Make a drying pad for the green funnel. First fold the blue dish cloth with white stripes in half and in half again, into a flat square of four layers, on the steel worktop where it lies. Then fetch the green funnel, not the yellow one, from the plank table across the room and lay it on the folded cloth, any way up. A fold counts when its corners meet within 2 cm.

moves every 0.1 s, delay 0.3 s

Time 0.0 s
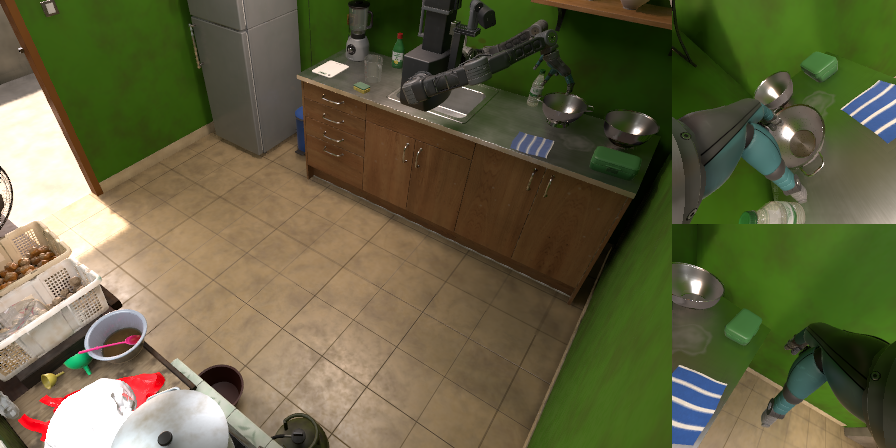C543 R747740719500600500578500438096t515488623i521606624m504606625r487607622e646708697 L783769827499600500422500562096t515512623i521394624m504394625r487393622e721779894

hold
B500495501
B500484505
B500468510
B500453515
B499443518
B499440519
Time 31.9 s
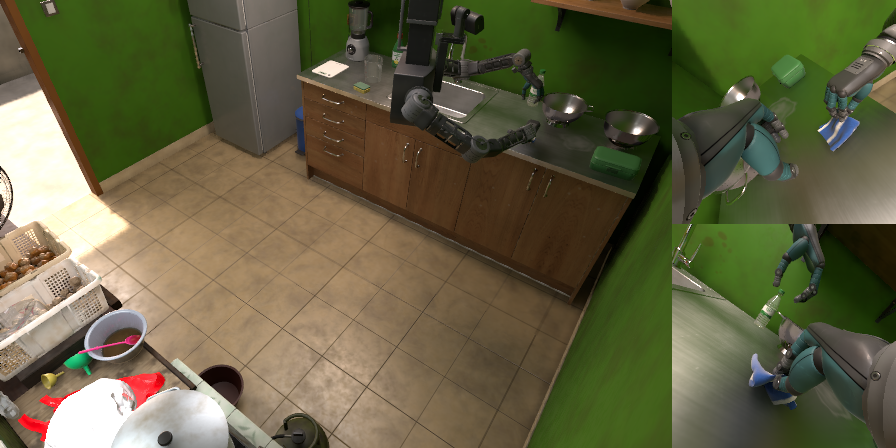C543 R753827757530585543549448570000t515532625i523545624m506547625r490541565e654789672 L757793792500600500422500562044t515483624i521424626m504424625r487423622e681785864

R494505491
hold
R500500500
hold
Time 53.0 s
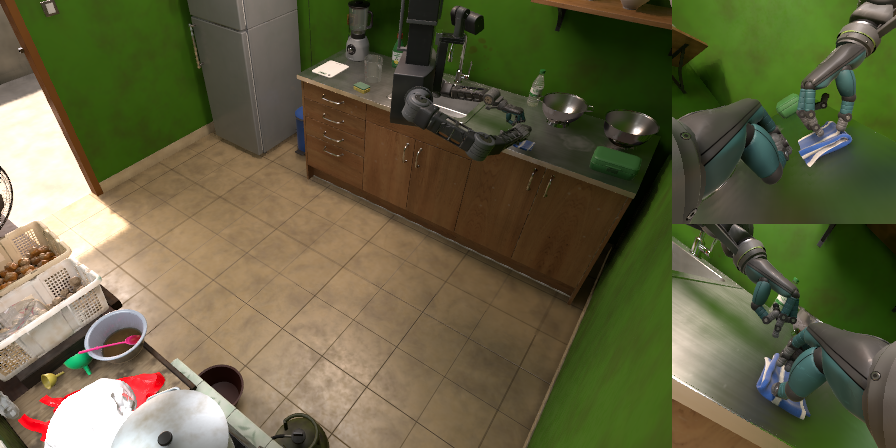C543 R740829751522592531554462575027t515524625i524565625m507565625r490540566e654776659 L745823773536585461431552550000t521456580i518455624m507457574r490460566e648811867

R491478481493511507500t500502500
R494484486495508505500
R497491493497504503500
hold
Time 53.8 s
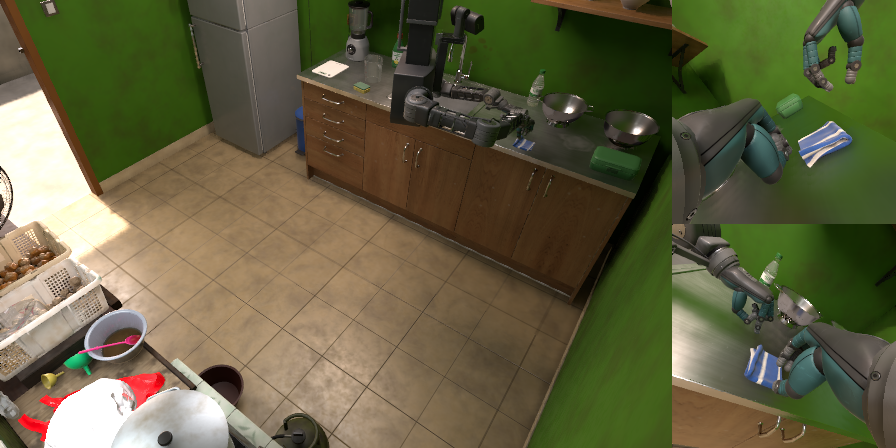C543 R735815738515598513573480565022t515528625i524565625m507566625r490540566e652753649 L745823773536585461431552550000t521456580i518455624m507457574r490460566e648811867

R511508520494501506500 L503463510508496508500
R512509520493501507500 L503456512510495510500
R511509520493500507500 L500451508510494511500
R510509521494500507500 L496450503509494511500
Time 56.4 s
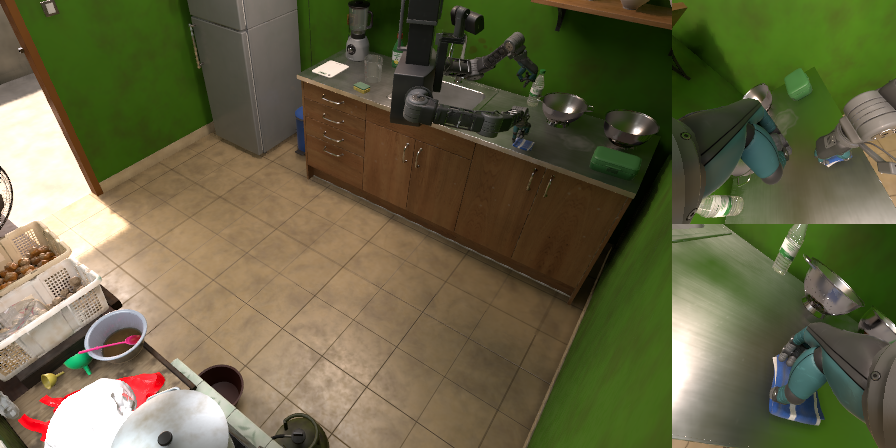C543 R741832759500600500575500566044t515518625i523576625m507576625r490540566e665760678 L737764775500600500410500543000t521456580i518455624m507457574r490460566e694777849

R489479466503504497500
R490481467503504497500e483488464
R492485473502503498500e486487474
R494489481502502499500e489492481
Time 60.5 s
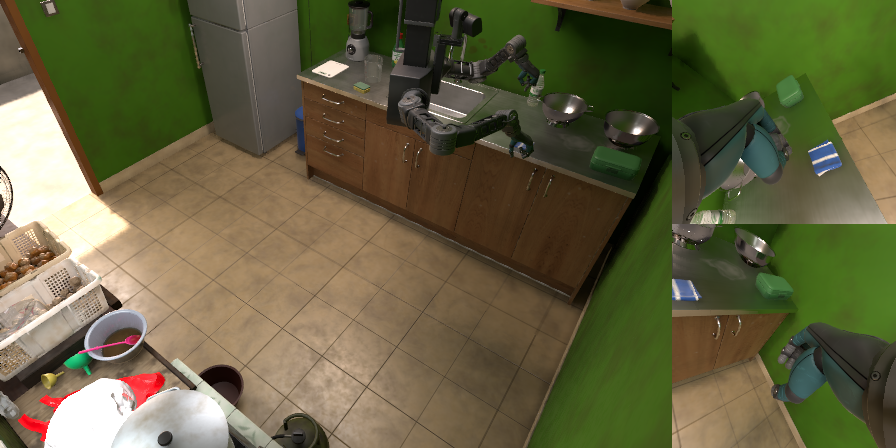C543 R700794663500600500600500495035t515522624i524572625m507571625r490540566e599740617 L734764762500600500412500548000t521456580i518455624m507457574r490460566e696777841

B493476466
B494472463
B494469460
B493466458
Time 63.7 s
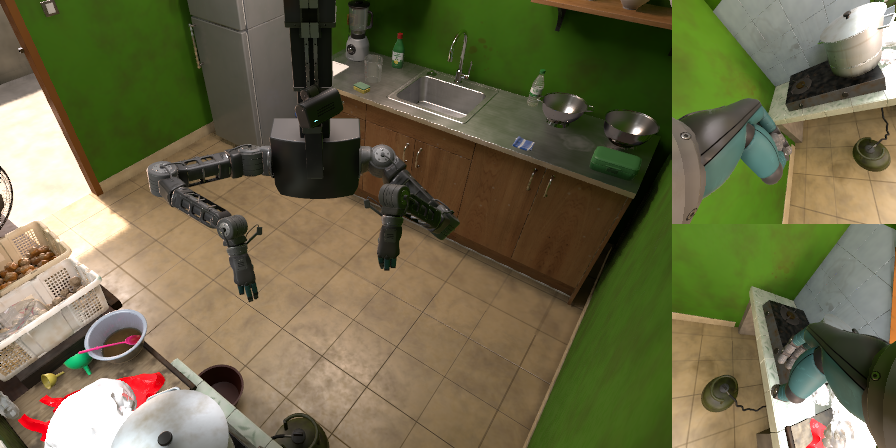C543 R424794480500600500527500404035t515522624i524572625m507571625r490540566e347740561 L529764479500600500517500598000t521456580i518455624m507457574r490460566e589777540

B558468438
B556472439
B555476441
B553480443
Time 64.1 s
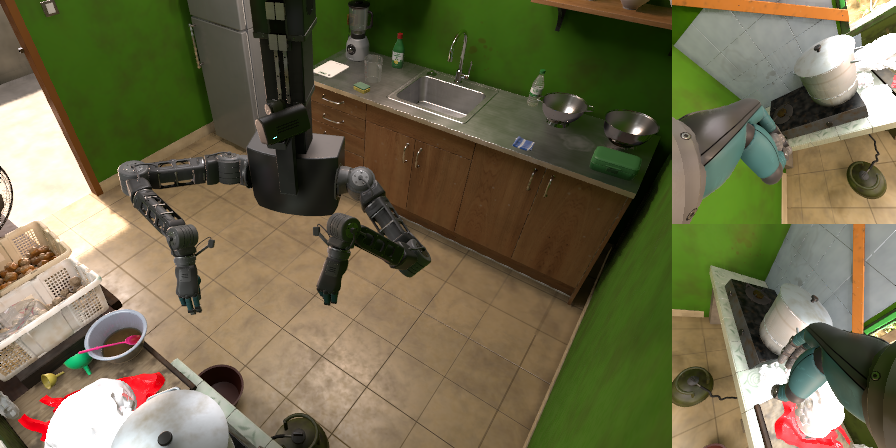C543 R378794467500600500507500400035t515522624i524572625m507571625r490540566e321740562 L481764445500600500537500593000t521456580i518455624m507457574r490460566e556777498

B550483445
B547485447
B545489449
B542491451
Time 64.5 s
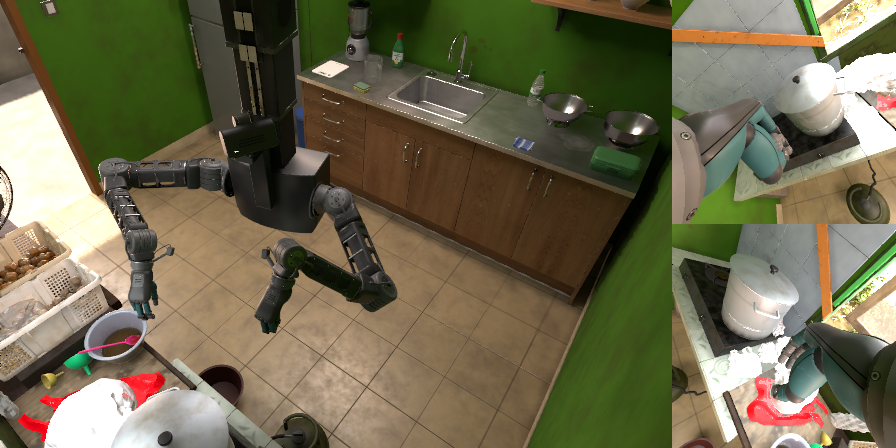C543 R345794463500600500490500400035t515522624i524572625m507571625r490540566e304740566 L442764425500600500552500585000t521456580i518455624m507457574r490460566e525777463

B539493454
B536495457
B533497459
B530497461
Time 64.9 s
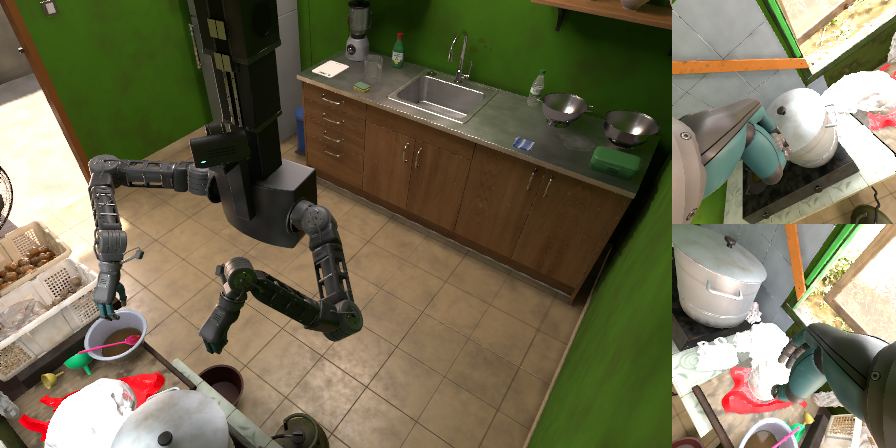C543 R320794464500600500476500403035t515522624i524572625m507571625r490540566e293740572 L411764412500600500564500577000t521456580i518455624m507457574r490460566e497777438

B527498464
B524500467
B521500470
B519500473
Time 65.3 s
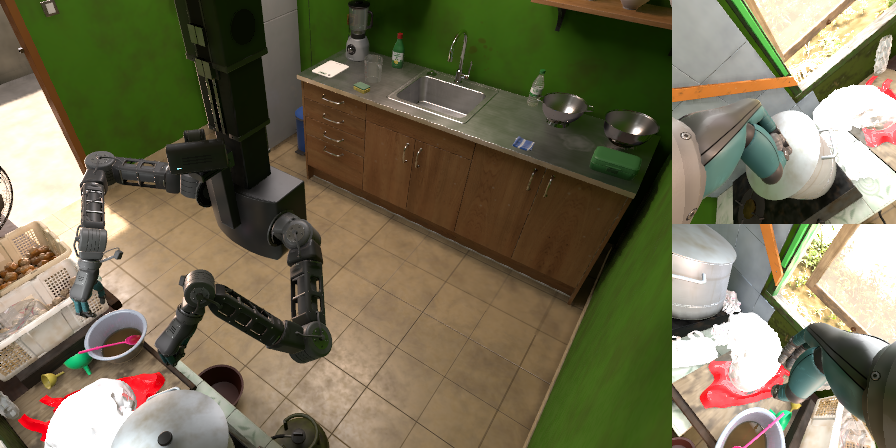C543 R304794466500600500467500406035t515522624i524572625m507571625r490540566e288740577 L389764405500600500571500570000t521456580i518455624m507457574r490460566e474777420

B516501477
B514501480
B511501483
B509501485
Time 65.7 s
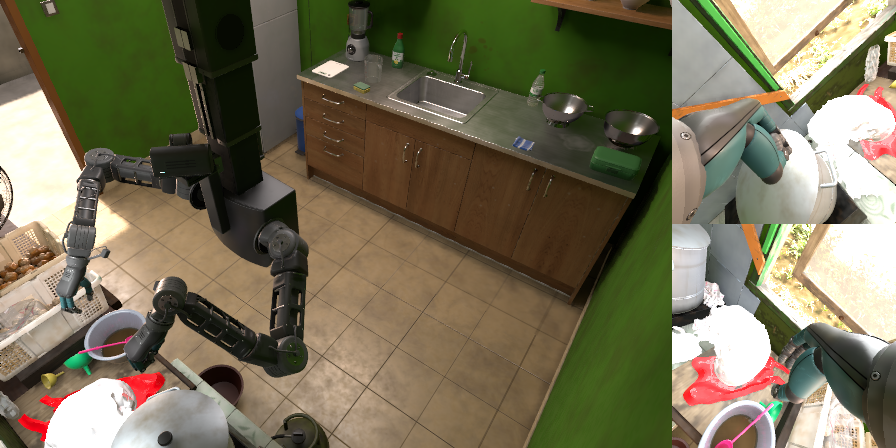C543 R292794470500600500459500409035t515522624i524572625m507571625r490540566e285740582 L372764402500600500577500564000t521456580i518455624m507457574r490460566e457777409

B507501488
B505500492
B503500496
hold
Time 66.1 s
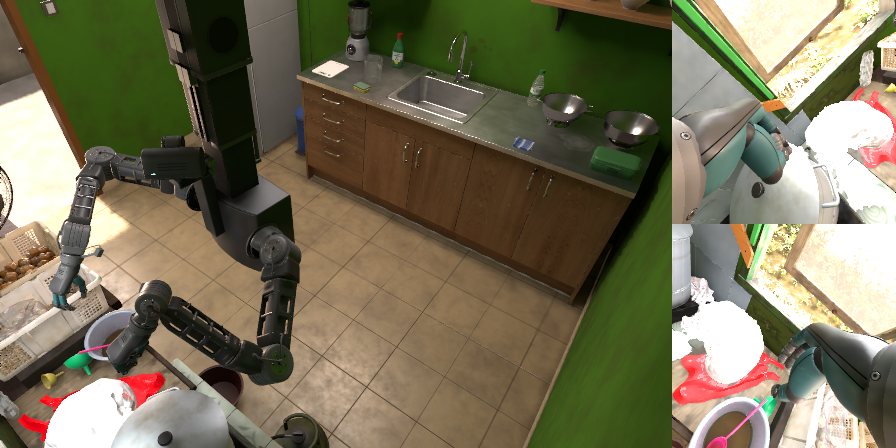C543 R286794473500600500454500411035t515522624i524572625m507571625r490540566e285740585 L361764401500600500580500559000t521456580i518455624m507457574r490460566e448777404

hold
hold
hold
R493507502499500501500
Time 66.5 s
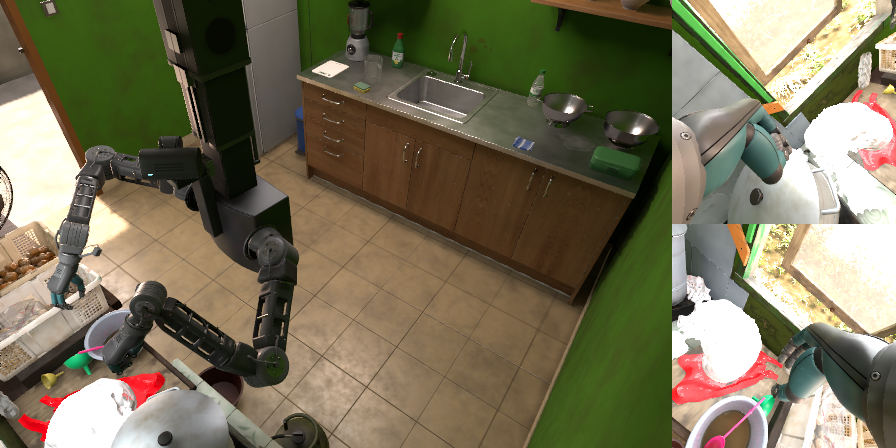C543 R284794474500600500453500412035t515522624i524572625m507571625r490540566e285740586 L359764400500600500581500559000t521456580i518455624m507457574r490460566e445777402

R486516505497501502500
R477527509496502502500
R470533511494502503500
R465538511493502504500
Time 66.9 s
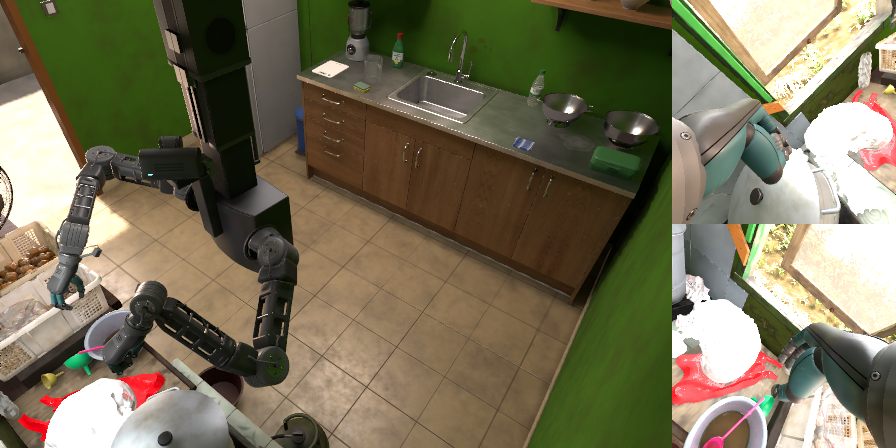C543 R283796474499600499453499412035t515522624i524572625m507571625r490540566e285740586 L359764400500600500581500559000t521456580i518455624m507457574r490460566e445777402

R464540512493503504500
R464541513493503504500
R463541513493503504500e503513510
R464543512493502504500
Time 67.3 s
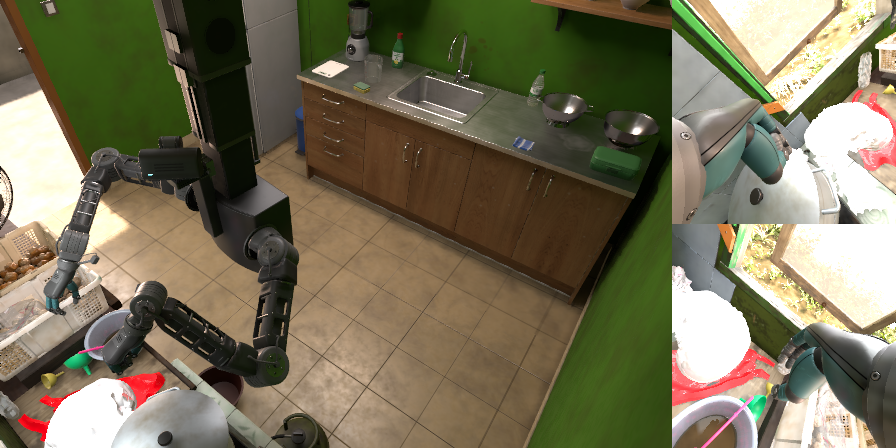C543 R272807478496600492451491414035t515522624i524572625m507571625r490540566e286747593 L359764400500600500581500559000t521456580i518455624m507457574r490460566e445777402

R466544511493502504500
R475546509494502503500
R484545506
R492538503498501501500
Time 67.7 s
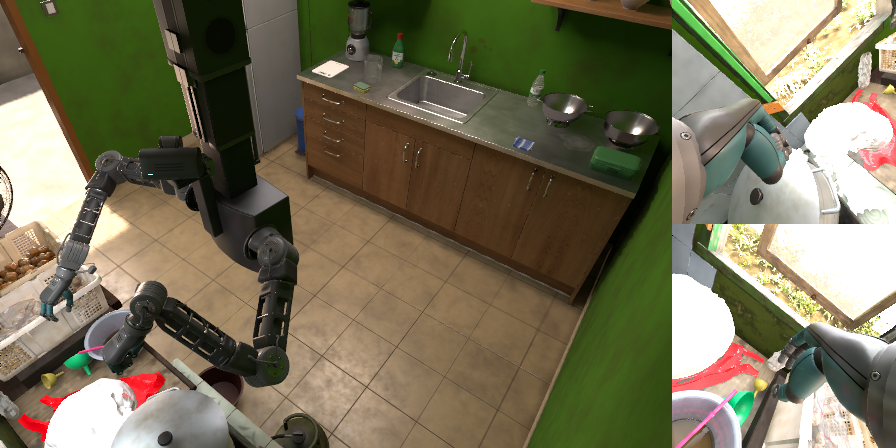C543 R256826483489598482448479417035t515522624i524572625m507571625r490540566e287753596 L359764400500600500581500559000t521456580i518455624m507457574r490460566e445777402

R496527501
R500514500
hold
hold
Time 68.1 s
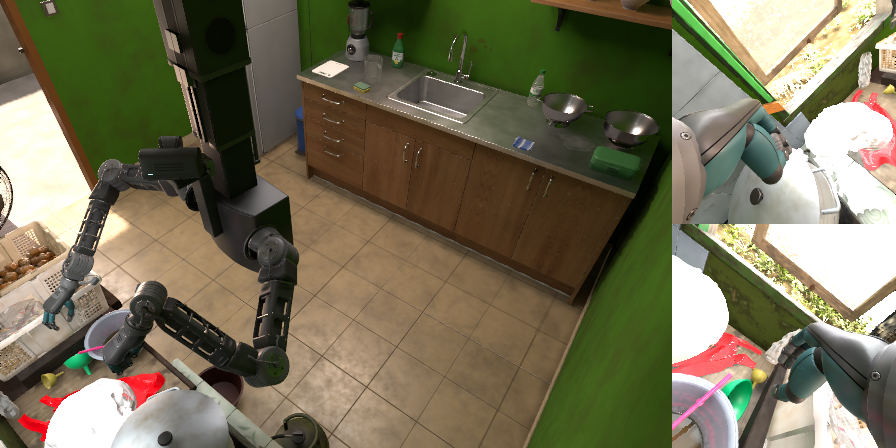C543 R250843486486597478447474419035t515522624i524572625m507571625r490540566e287761595 L359764400500600500581500559000t521456580i518455624m507457574r490460566e445777402

hold
R498507495
R497516490
R497527483e496513476
R495533480500499500500e497518471
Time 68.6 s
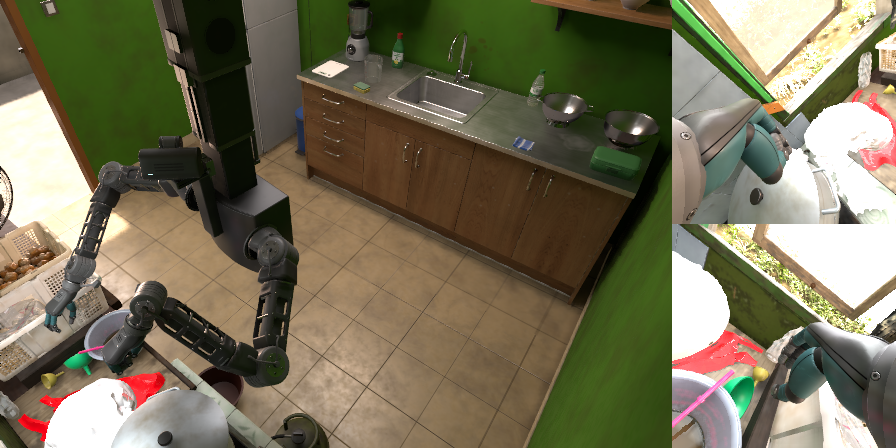C543 R250845486486596478447474419035t515522624i524572625m507571625r490540566e287763594 L359764400500600500581500559000t521456580i518455624m507457574r490460566e445777402

R494537477
R494539478
R496537480
R497534483
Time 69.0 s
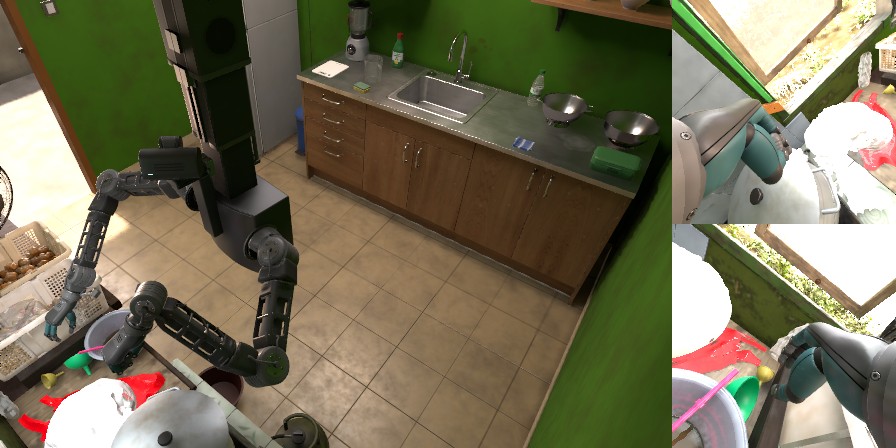C543 R248853481486597478447474419035t515522624i524572625m507571625r490540566e286768586 L359764400500600500581500559000t521456580i518455624m507457574r490460566e445777402

R498530487500500500500
R498526491
R498521494
R499517495
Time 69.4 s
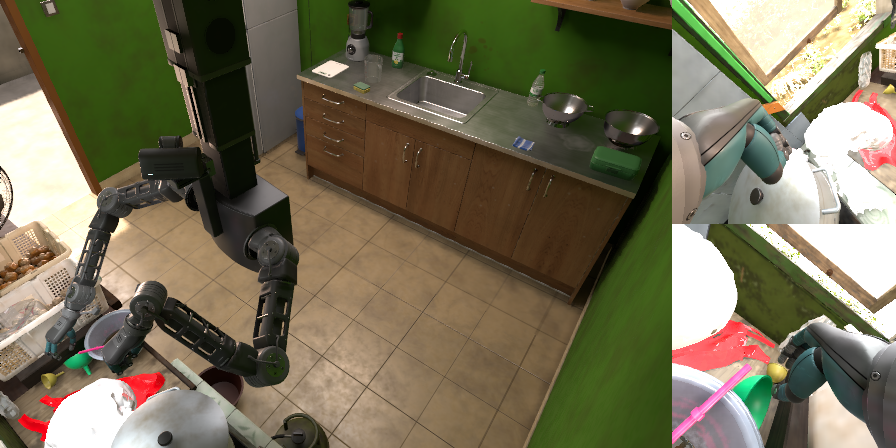C543 R246868473486597478448474419035t515522624i524572625m507571625r490540566e287780574 L359764400500600500581500559000t521456580i518455624m507457574r490460566e445777402

R500513496
R500510497
R500506499
hold
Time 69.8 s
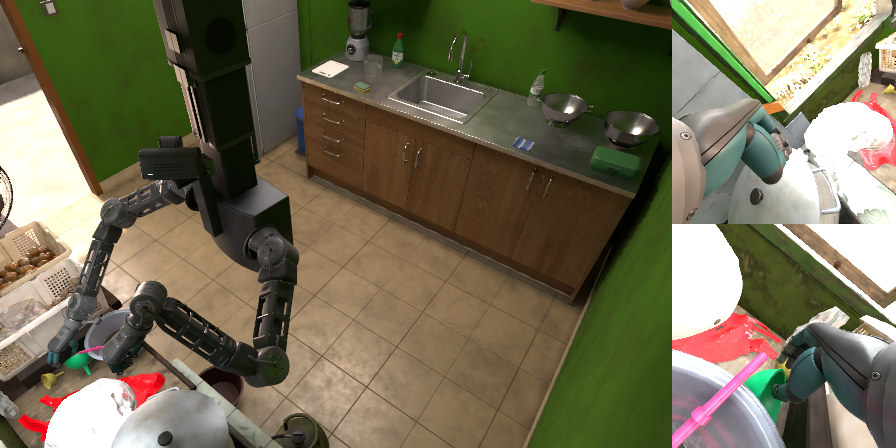C543 R245878469486597478448474418035t515522624i524572625m507571625r490540566e290787568 L359764400500600500581500559000t521456580i518455624m507457574r490460566e445777402

hold
hold
Rt500505500i500497500m500495500
hold
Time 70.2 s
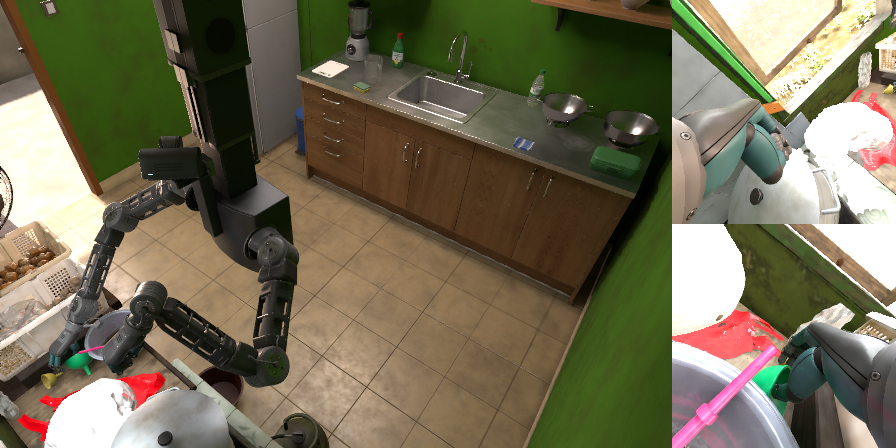C543 R245881468486597478448474418035t515522624i524572625m507571625r490540566e291789567 L359764400500600500581500559000t521456580i518455624m507457574r490460566e445777402

Rt500505500i500497500m500495500
Rt500504500i500497500m500495500
Rt500504500i500497500m500495500
Rt500504500i500497500m500495500
Rt500504500i500497500m500495500
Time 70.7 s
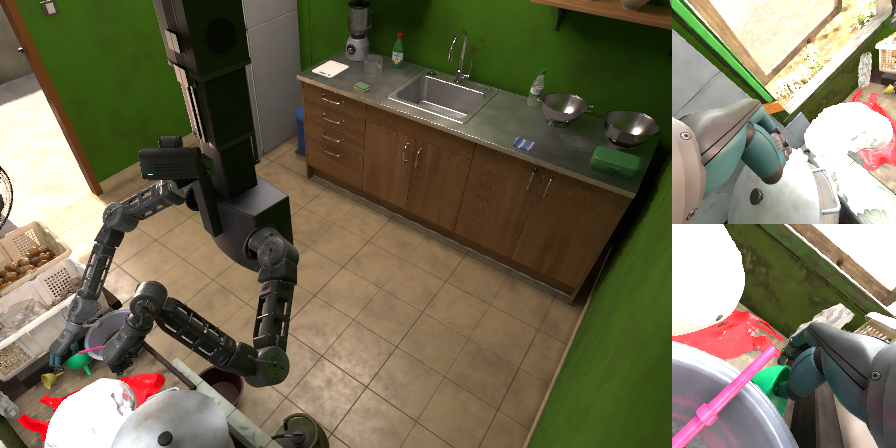C543 R245881468486597478448474418027t515526624i523569625m507567625r490540566e291789567 L359764400500600500581500559000t521456580i518455624m507457574r490460566e445777402

Rt500503500i500497500m500495500
Rt500504500i500497500m500495500
Rt500504500i500497500m500495500
Rt500504500i500497500m500495500
